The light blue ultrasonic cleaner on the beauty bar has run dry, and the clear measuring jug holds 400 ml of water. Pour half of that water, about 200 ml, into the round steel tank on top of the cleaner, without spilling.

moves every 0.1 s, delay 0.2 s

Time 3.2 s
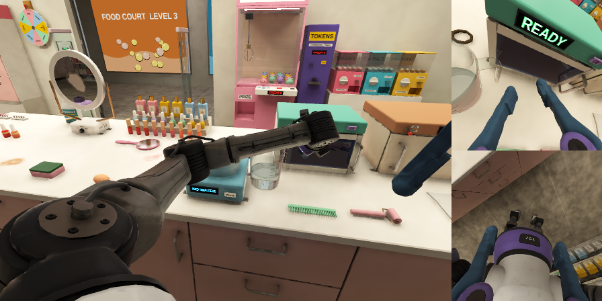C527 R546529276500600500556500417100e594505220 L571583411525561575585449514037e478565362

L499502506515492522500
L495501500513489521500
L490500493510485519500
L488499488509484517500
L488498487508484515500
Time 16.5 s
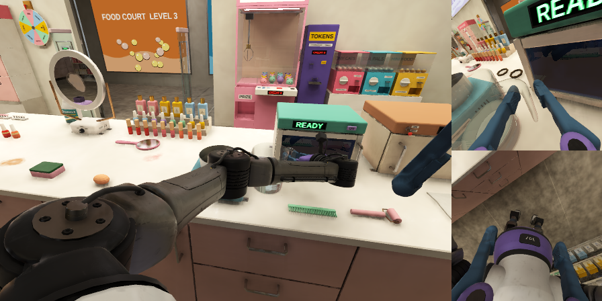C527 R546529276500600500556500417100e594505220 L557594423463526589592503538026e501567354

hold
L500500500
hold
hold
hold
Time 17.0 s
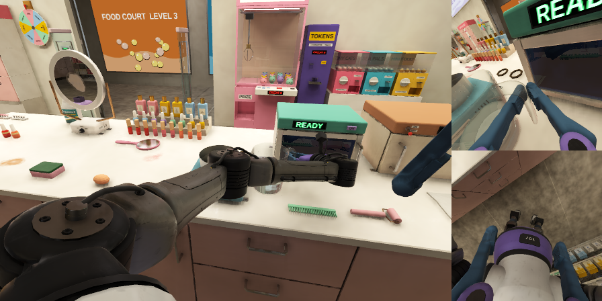C527 R546529276500600500556500417100e594505220 L557594423463526589592503538002e501567354

L499498500499500501500
L499495499499500503500
L499490499498499504500
L500485500498500505500
L501478499498500505500
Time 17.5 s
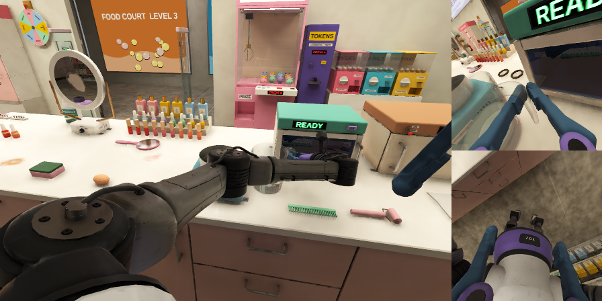C527 R546529276500600500556500417100e595505220 L557593423462526589592507538001e501567354

L501473498499500504500
L501474498499500503500
L501480498
L501486499
L501491499
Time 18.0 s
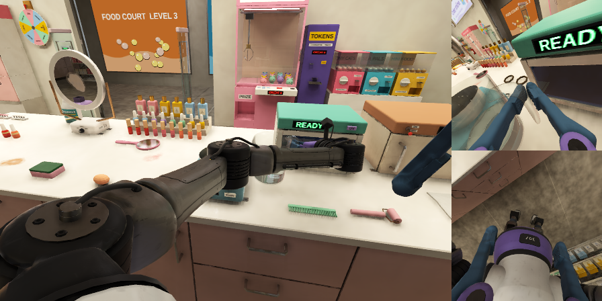C527 R546529276500600500556500417100e594505220 L557581422461526588592512538001e501562355

L500494499
hold
L500498499499500502500
L500499499
L500498499
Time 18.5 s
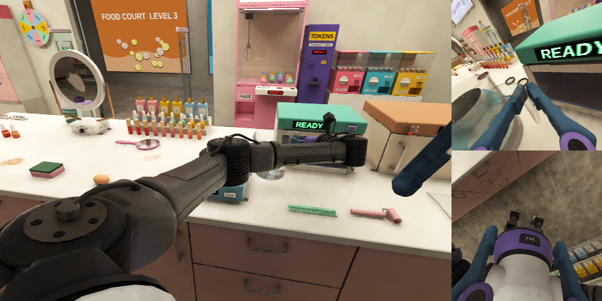C527 R546529276500600500556500417100e594505220 L558578422460525588592511538001e501560355

L498495501500500500500
L496492502500501498500
L494487503500502497500
L493483503501502496500e486490508
L491478505501502493500
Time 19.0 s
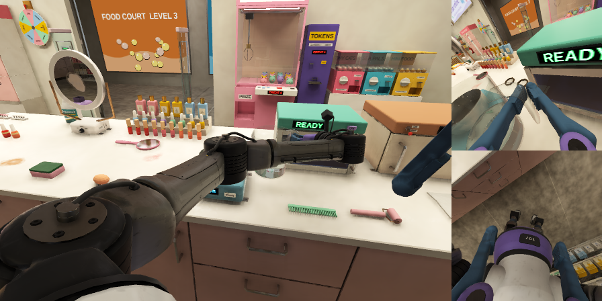C527 R546529276500600500556500417100e594505220 L557576423462526589593508537001e500560356

L489474507502503491500
L487470507502504490500
L486470505503504488500
L486473503503504487500
L486478502504505486500
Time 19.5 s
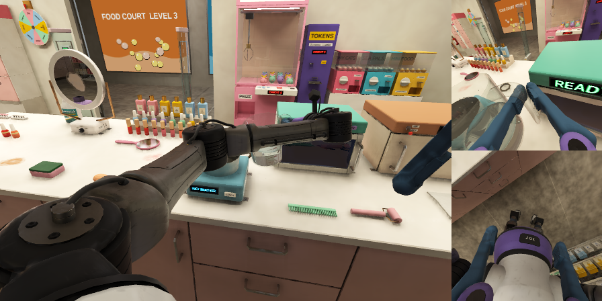C527 R546529276500600500556500417100e594505220 L551562426473529592594489531001e489554361

L486484499504505486500
L487489497503505486500
L488491495503504487500
L489492495503504488500
L490493496503504490500
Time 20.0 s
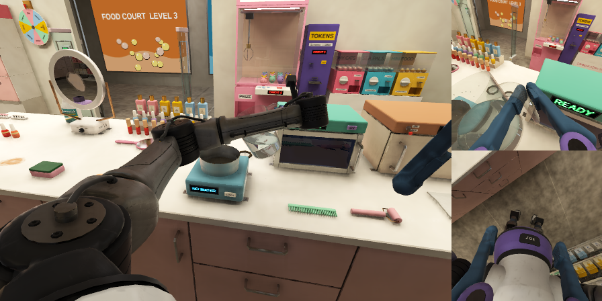C527 R546529276500600500556500417100e594505220 L544553426491527596589459520001e472554365

L491494497502503491500
L493495498502502493500
L495495498502501495500
L496496498501501496500
L496497499501501497500
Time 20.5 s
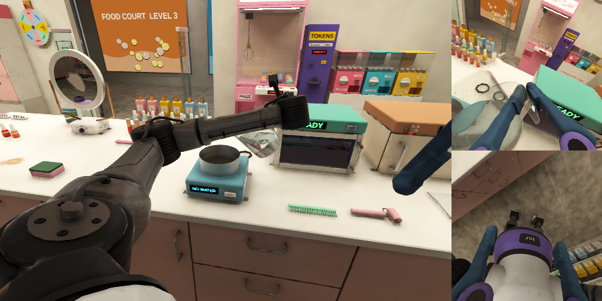C527 R546529276500600500556500417100e594505220 L539551425502523597580442512001e460554365

hold
L500498499
hold
L500498499500500500500
hold
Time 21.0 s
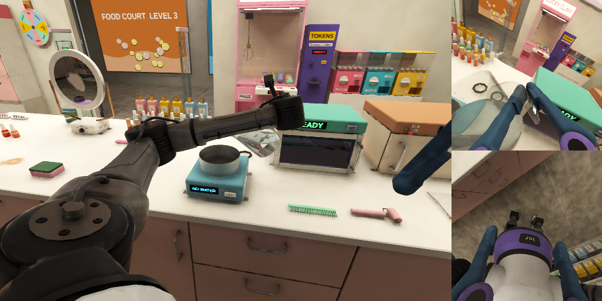C527 R546529276500600500556500417100e594505220 L538550425504522598578438511001e457554365

hold
hold
hold
hold
hold
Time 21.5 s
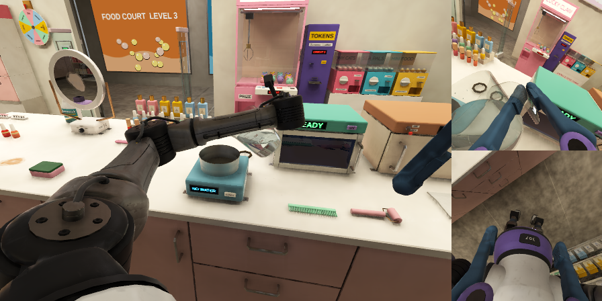C527 R546529276500600500556500417100e594505220 L538550425504522598578438511001e457554365

hold
hold
L496497495497500494500
L491495491495501487500
L488494492497501487500
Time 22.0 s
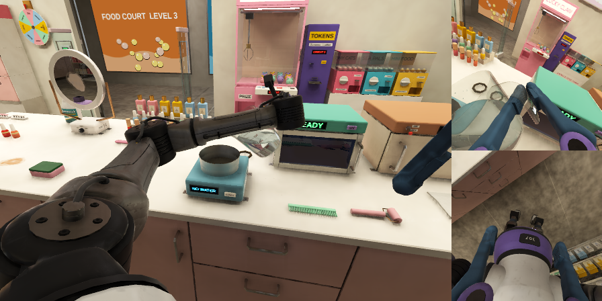C527 R546529276500600500556500417100e594505220 L538550424504522597577437511001e457554365

L488495496499500489500
L489496499500499491500
L491495499501500493500
L493495498501500494500
L495495498500500495500
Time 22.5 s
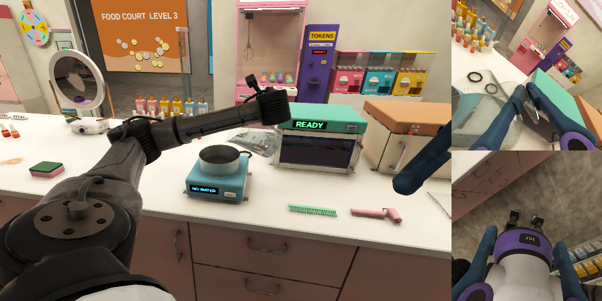C527 R546529276500600500556500417100e594505220 L532548422510524596560421513001e449553363

L495496500500499497500
L495497500500500497500
L496497499500500497500
L496497499500500497500
L496497499500500497500
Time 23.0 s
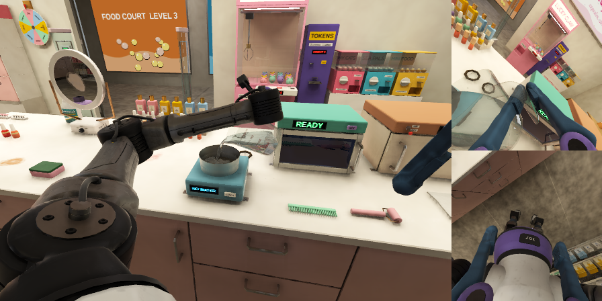C527 R546529276500600500556500417100e594505220 L529546422513523597553416513001e444553362

L496498499500500498500
L497498499500500498500
L497497499500500497500
L497497499
L497497500501500498500
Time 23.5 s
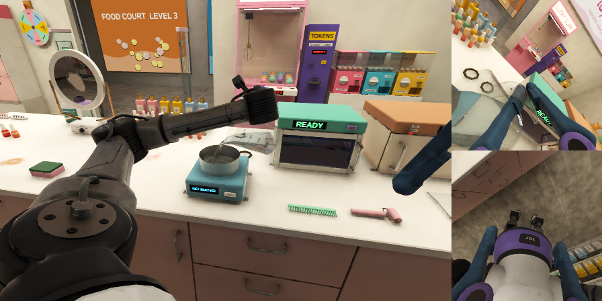C527 R546529276500600500556500417100e594505220 L527546422514522597548413513001e442552362

L497498500501500497500
L497498499500500498500
L498498499500500499500
L498498499500500498500
L497499499500500498500
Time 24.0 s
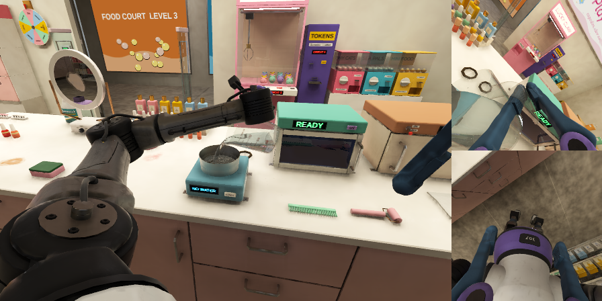C527 R546529276500600500556500417100e594505220 L525545422515521597545411512001e439551361

L497499499
L498498499500500499500
hold
L500499499500500499500
hold
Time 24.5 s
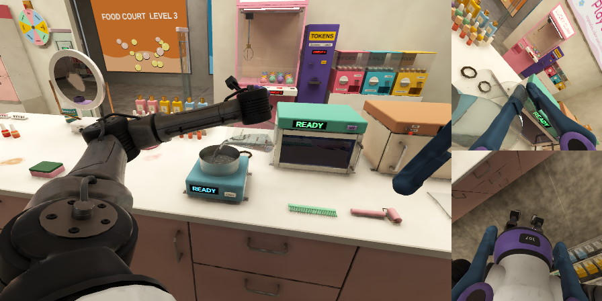C527 R546529276500600500556500417100e594505220 L524544421515520597542410512001e438551361

hold
hold
hold
hold
L502500500500500502500
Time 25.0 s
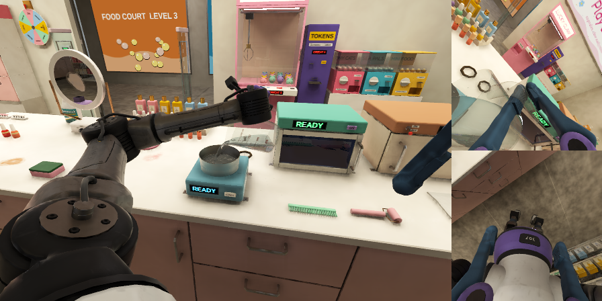C527 R546529276500600500556500417100e594505220 L524545421515520597542410512001e438551361

L506501500500500505500
L513503500499500509500
L518505501499500513500e525502507
L520507501499500516500
L520507501499500518500
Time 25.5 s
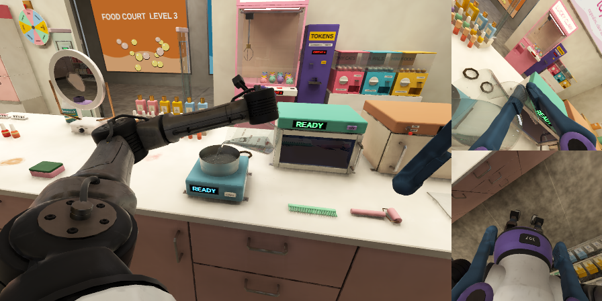C527 R546528276500600500556500417100e594505220 L528546422513523597551415513001e442552362

L519507501499500518500
L519505501499500518500
L517502500499501518500
L514500500499501517500
L512501500499500517500
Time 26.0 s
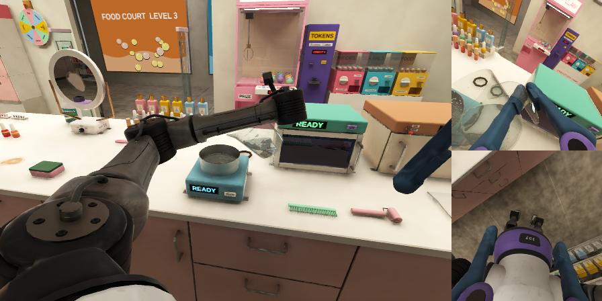C527 R546528276500600500556500417100e594504220 L539549422504527596577438515001e458553365

L511501500499500516500
L508502500499500515500
L505503500499500514500
L503503499499500511500
L502502499499500508500
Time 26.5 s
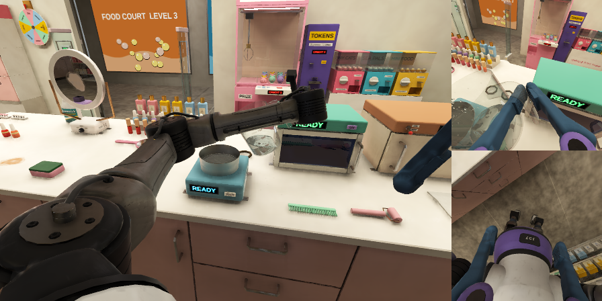C527 R546528276500600500556500417100e594504220 L545551423495529596592465515001e469552365

L501500500499500505500
hold
L500499499500500501500
hold
hold
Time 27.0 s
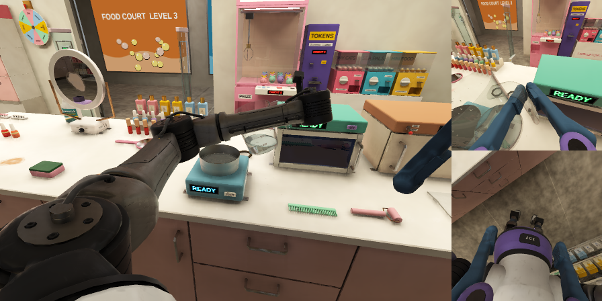C527 R546528276500600500556500417100e594504220 L546551423492530595595475516000e472551365

hold
L500499500500500501500
hold
L501500500500500502500
L503503500500499503500
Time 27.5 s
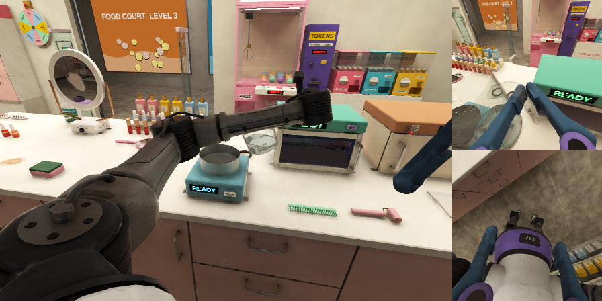C527 R546528276500600500556500417100e594504220 L546552423492529595596475516000e472551365

L506505502499497504500
L510508503499495506500
L514511504499494507500
L517515504499493509500
L518520504498491511500
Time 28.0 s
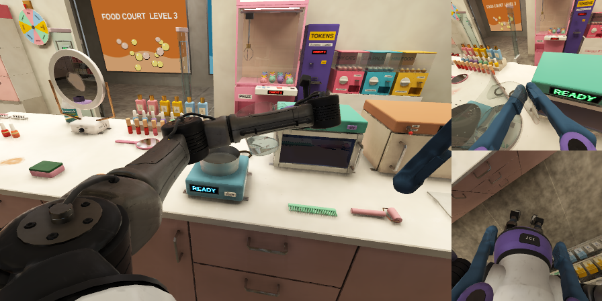C527 R546528276500600500556500417100e594504220 L549555424484530594596482521001e478552364

L518529504498490512500
L516536502498490512500
L511542500498491511500
L506542499498493509500
L503539499499495507500
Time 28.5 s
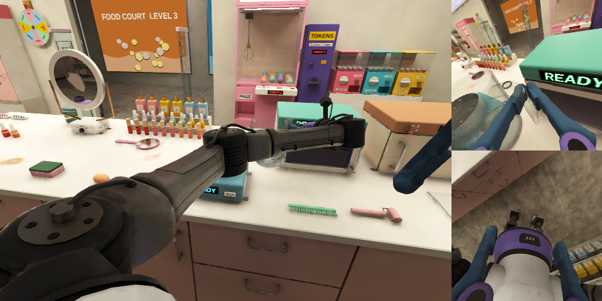C527 R546528276500600500556500417100e594504220 L558571426462527588592502539001e500555357

L501534499499497504500
L499528500
L498520500
L499514500
L500508500499500501532
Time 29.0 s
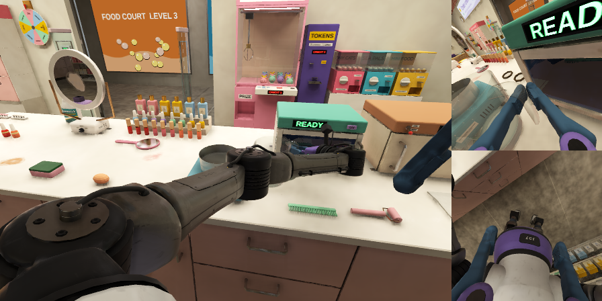C527 R546528276500600500556500417100e594504220 L559590426454525585589509546001e512564349

L500503500
hold
hold
L500501500
hold
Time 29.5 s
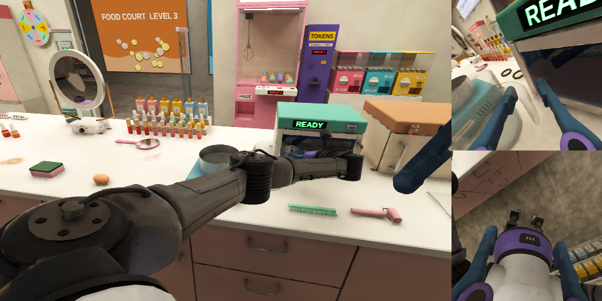C527 R546528276500600500556500417100e594505220 L559593427453525585588510546038e513565347

hold
hold
L503500494
L507499486500500500505
L512497478500501500500
